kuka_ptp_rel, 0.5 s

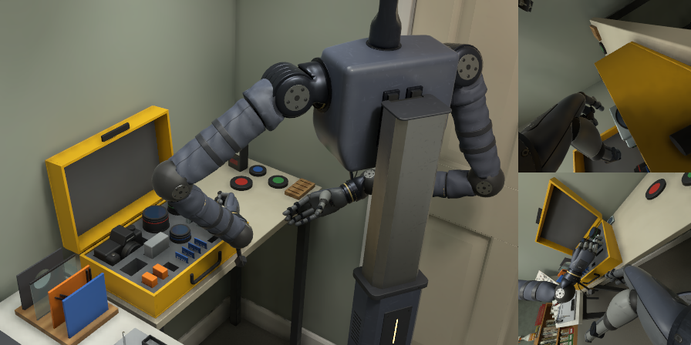R joints -18 20 -45 105 72 -37 27, 174 112 161, -51 86 -9, 78 42 -46, 96, tips 15 -12 123, 21 106 124, 4 106 125, -13 107 122, -28 104 102. L joints -4 60 -75 102 -87 -69 54, 337 333 123, 82 54 -19, -55 84 1, 54, tips 14 1 125, 15 -94 125, 6 -44 73, -10 -39 65, -21 -39 59. Torso joints 879. Base. Camera -1264 837 1290, 79 -32 -53, -36 -93 3

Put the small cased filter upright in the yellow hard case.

R: PTP_REL {A1 0.02, A2 0.01, A3 0.01, A4 -0.02, A5 0.05, A6 -0.02, A7 -0.01}
L: PTP_REL {A1 1.26, A2 -0.36, A3 4.23, A4 5.69, A5 10.44, A6 -0.01, A7 -3.58}
L: GRIP(45.2)
L: SET_thumb({thumb_x 0.1, thumb_y -5.6, thumb_z 0.1})
L: SET_index({index_x 0.0, index_y 6.7, index_z 0.0})
L: SET_middle({middle_x 0.0, middle_y 0.0, middle_z 0.9})
L: SET_ring({ring_x 0.1, ring_y -0.6, ring_z 1.3})
